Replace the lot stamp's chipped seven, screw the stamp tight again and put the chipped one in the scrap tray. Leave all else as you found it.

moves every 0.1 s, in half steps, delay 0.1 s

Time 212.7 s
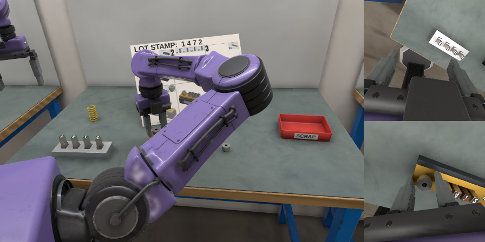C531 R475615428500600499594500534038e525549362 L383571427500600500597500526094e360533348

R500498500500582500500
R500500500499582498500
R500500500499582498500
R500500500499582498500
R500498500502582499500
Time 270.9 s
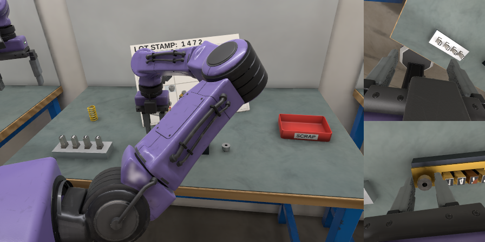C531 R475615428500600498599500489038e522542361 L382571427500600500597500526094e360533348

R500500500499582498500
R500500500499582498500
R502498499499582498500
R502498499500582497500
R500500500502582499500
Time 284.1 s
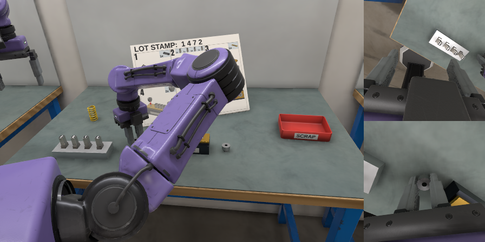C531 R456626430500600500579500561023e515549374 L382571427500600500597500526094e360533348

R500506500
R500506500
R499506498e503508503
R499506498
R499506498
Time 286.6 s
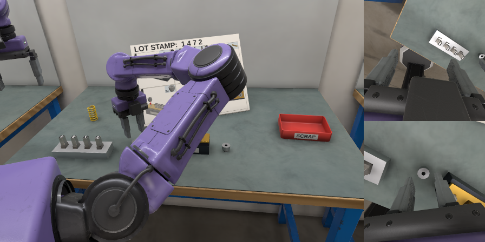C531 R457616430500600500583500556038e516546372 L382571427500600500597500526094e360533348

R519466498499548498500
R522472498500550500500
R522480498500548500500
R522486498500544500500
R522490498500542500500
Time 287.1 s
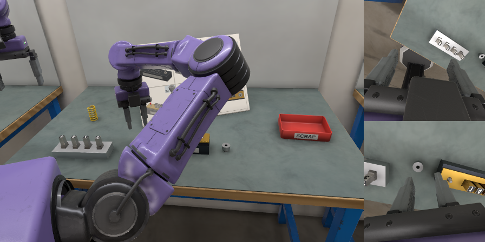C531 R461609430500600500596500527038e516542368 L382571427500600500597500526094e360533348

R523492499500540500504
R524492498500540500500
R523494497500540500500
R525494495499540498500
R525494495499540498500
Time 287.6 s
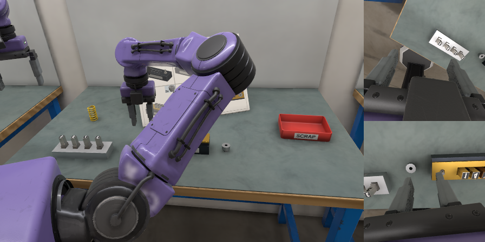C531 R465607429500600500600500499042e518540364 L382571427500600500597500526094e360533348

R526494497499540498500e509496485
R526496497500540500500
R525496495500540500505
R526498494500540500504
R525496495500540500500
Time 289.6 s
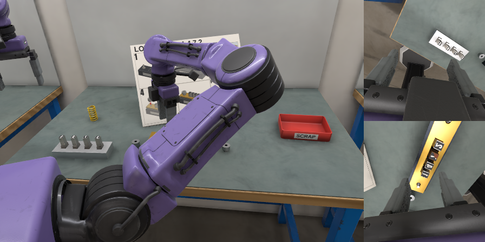C531 R485606426500600500541500409053e527544354 L383571427500600500597500526094e360533348

R519504498500540500500e523538499
R519506498500538500503e522538498
R520506496500538500500e522540498
R520506496500540500500e519540498
R519506498500540500500e519538498
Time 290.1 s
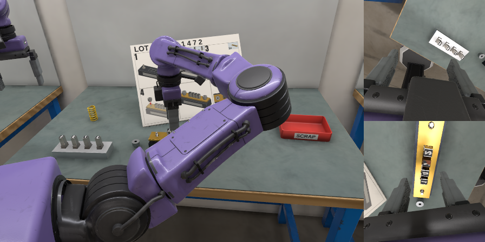C531 R489607426500600500515500401056e532552354 L383571427500600500597500526094e360533348

R516506497500538500500e514534499
R513504497499532498500
R510504497499526498505e507520499
R507502499
R504502499500508500497
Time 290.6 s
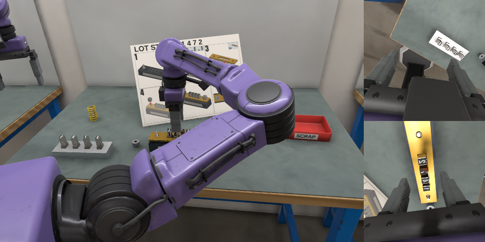C531 R492608425500600499490499401061e535558353 L383571427500600500597500526094e360533348

hold
hold
hold
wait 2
R499506498
R499512498500500500503
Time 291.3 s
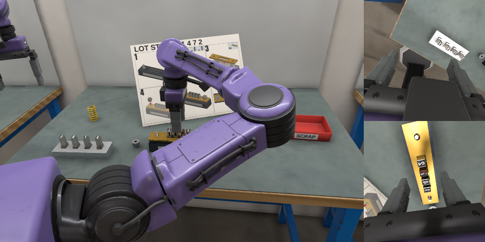C531 R493608425500600499486499401058e535560353 L382571427500600500597500526094e360533348

R497522500e505522503
R498528501502498499494
R497534500
R499536498e507532502
R499536498
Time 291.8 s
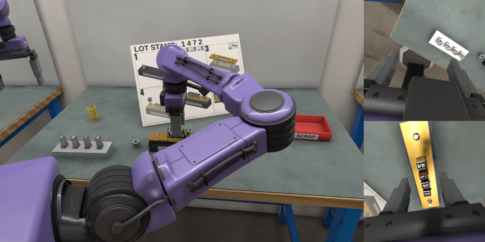C531 R493613425500600500487500401055e536563354 L383571427500600500597500526094e360533348

R499536498e505532503
R498530501
R500522500
R500512500500500500503
hold
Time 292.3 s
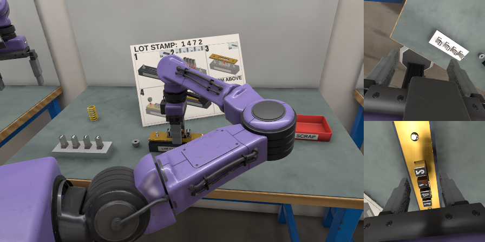C531 R492619425501600500487500401055e537568354 L383571427500600500597500526094e360533348

R499502498500500500496
hold
hold
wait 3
R500500500501502502495e503510500
R501500502501502502460 Le500500500
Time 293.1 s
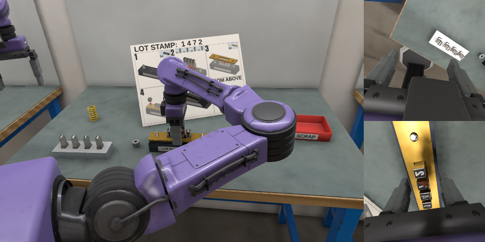C531 R492620425501600500487500401054e537568354 L383571427500600500597500526094e360533348

R501500502501502502460
R501500502500500500490
R500500500500500500490
R500500500500500500490
hold
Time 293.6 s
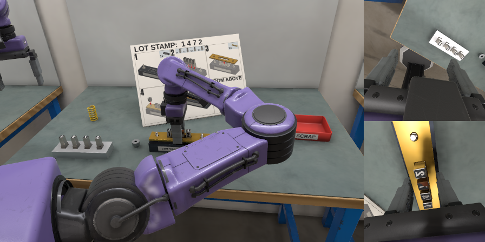C531 R492620425500600500486500401044e537570354 L382571427500600500597500526094e360533348

hold
R500498500
R500496500
R500492500
R500486500e500506500
R500482500 Le500498500
R500482500e501508502
R500482500
R502484499
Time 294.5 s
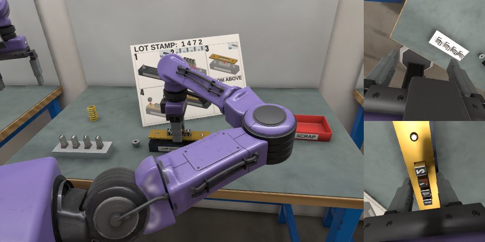C531 R492618425500600500486500401044e537570355 L383571427500600500597500526094e360533348

R501482502
R501482502
R501480502
R501480502
R500480500
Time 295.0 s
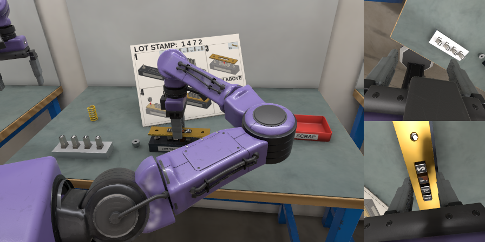C531 R493615425500600500486500401044e537570355 L383571427500600500597500526094e360533348

R498480501
R499480498
R499480498
R499482498
R499482498
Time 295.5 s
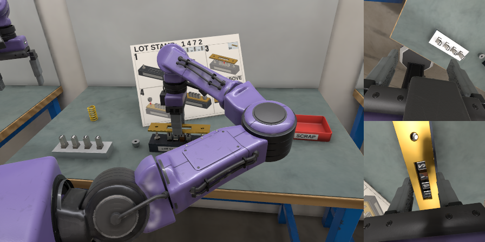C531 R493611425500600500486500401044e537569355 L383571427500600500597500526094e360533348

R499486498
hold
hold
hold
R500494490
R496492480
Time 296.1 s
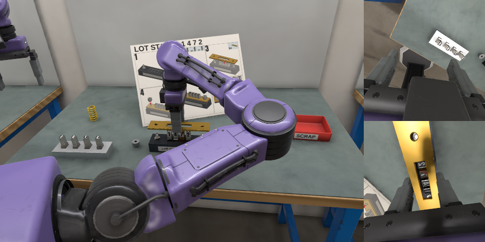C531 R493610425500600500486500401044e537568355 L383571427500600500597500526094e360533348

R495490465e511536485
R493492454498498501500 Le500502500
R492496447
R493500444
R493506441
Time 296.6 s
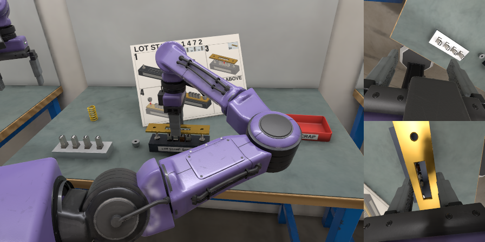C531 R492609419500600500486500401044e539574352 L383571427500600500597500526094e360534348

R493514441
R495520447e508550472
R494526455 Le500500500
R495532465e507534476
R495540475 Le501508502
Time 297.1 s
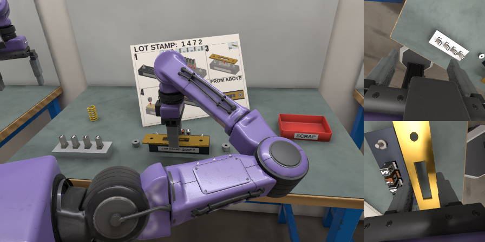C531 R491612408500600500487500401044e541585347 L383571427500600500597500526094e360532348

R496546485
R498550491
R498554494
R500552497
R499542498
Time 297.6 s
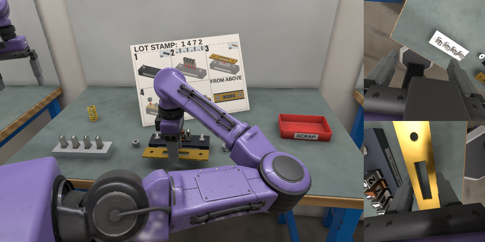C531 R490622405500600500487500401044e541591343 L383571427500600500597500526094e360533348

R499532498
hold
R499508498
hold
hold
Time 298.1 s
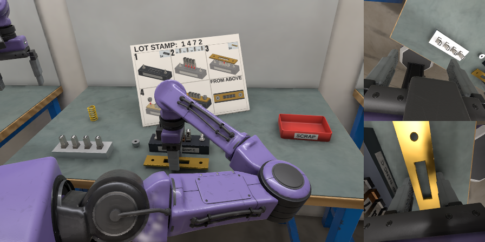C531 R490628405500600500487500401044e541594342 L383571427500600500597500526094e360533348

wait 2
R499498498
R500502500
R500504500
R500504500
R499504498
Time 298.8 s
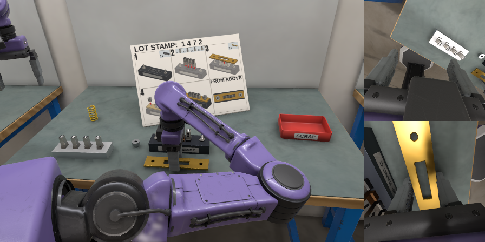C531 R490629405500600500487500401044e541594341 L383571427500600500597500526094e360533348

hold
R499502498e497510500
R499504498
R500498500e500498500
hold
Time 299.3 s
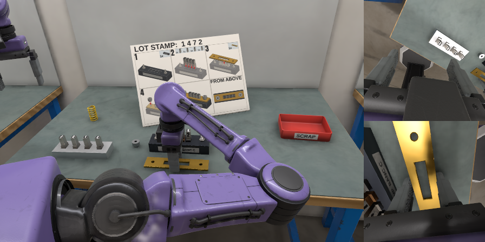C531 R490630405500600500487500401044e541595341 L383571427500600500597500526094e360533348

hold
hold
hold
hold
R499500498500500500514
R499500498500500500510
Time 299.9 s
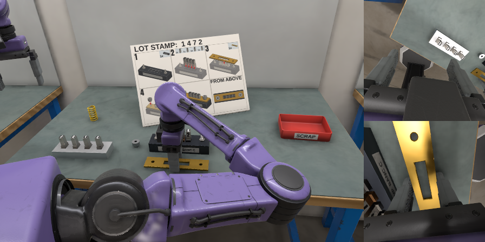C531 R490630405500600500487500401044e541595341 L383571427500600500597500526094e360533348

hold
hold
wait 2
R500486500
R498472501502502499503
R498448504501502494500
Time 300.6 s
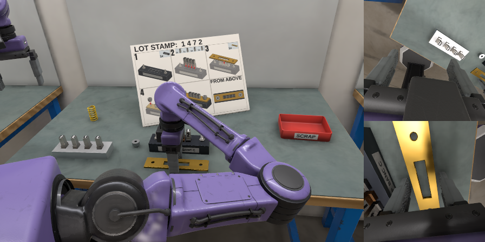C531 R490629404500600500487500401054e541594341 L383571427500600500597500526094e360533348

R499432508500502490491
R503422516497500477500
R505420522495500465489
R506430529494500458500
R504440536494500458496
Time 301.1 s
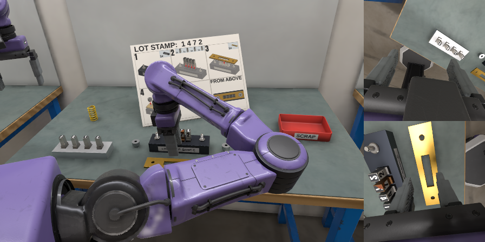C531 R491615407513599498486500401043e541582348 L383571427500600500597500526094e360533348

R504452543494500458500
R505460547494500458497
R505468550496500457500
R508476550496500457494
R515486550497500458500e434432546
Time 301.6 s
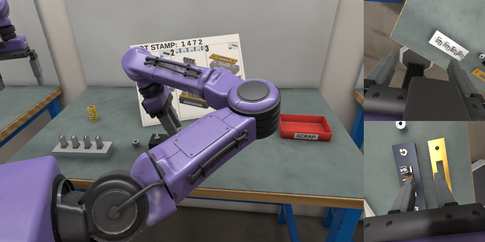C531 R492606416542591494486500401030e532561361 L383571427500600500597500526094e360533348

R524496548495500460500
R527502540496500467500e450458531
R524506529497498474500
R517504517
R509504508501498492503
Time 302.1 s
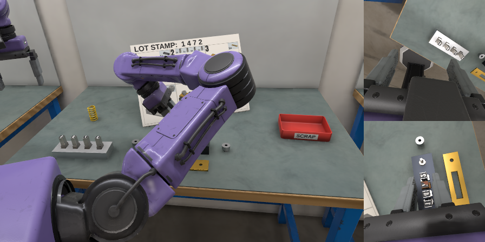C531 R496606424562578491486500401030e520550370 L383571427500600500597500526094e360533348

hold
R500500500502500499495
hold
hold
hold
hold
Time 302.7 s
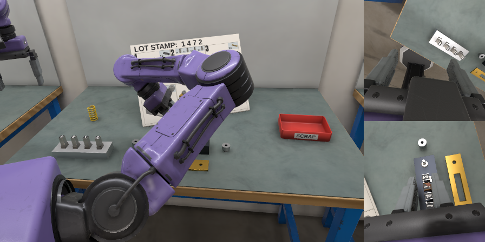C531 R497606425564576491486500401028e519549371 L382571427500600500597500526094e360533348

R502504499e496494498
R502510499500500500497
R502516499500500500507
R502520499498500501507
R503524497
R503526497
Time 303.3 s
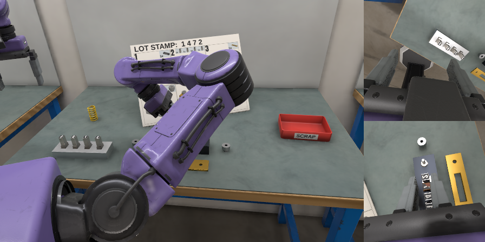C531 R497608425564576491486500401024e519549370 L382571427500600500597500526094e360533348

R503522497
R502516499
R500510497
hold
hold
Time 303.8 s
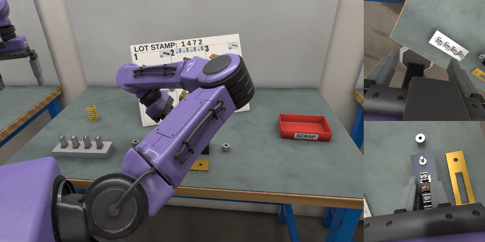C531 R498612424564577491486500401024e520551371 L383571427500600500597500526094e360533348

R500500500
hold
hold
R498500501500500500495
R498500501502498499476
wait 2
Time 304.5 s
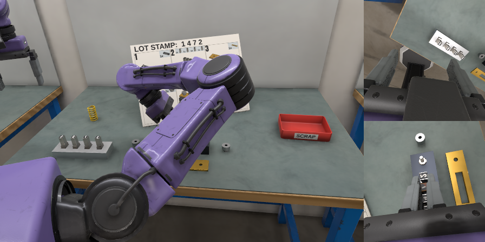C531 R498612424564577491486500401014e520551371 L383571427500600500597500526094e360533348

R500502500500500500500
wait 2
R500500500
R500498500
R502494499
R502488499
R502484499
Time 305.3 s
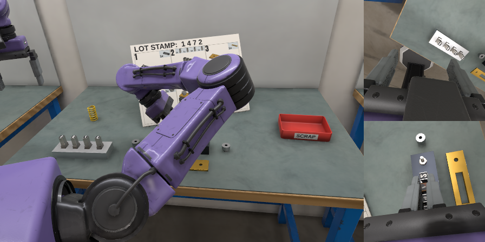C531 R498612424564576491487500401014e520551371 L383571427500600500597500526094e360533348

R499484498
R499484498
R500484500
R500484500
R500484500
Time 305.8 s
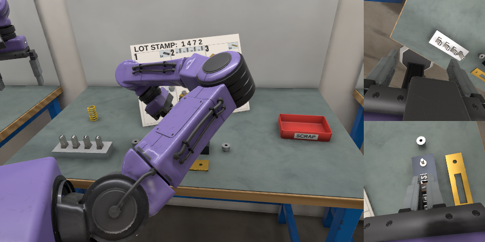C531 R498609424564577491487500401014e520550370 L383571427500600500597500526094e360533348

R499482498
R499482498
R499484498
R500484500
R498486501
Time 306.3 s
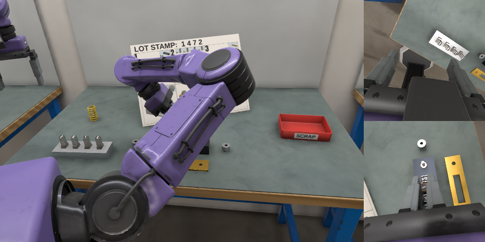C531 R498606424564576491487500401014e519548369 L383571427500600500597500526094e360533348

hold
hold
R500498500
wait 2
R500480500
R502462499
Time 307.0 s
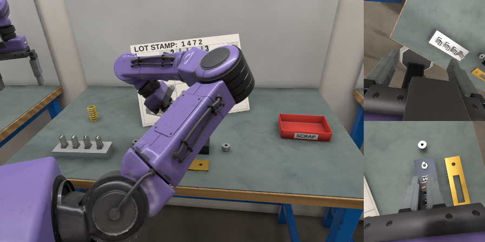C531 R498604424564576491487500401014e519547369 L383571427500600500597500526094e360533348

R508448501
R524444504e506486482
R556454511500502500500
R586466520e534514475
R606480524
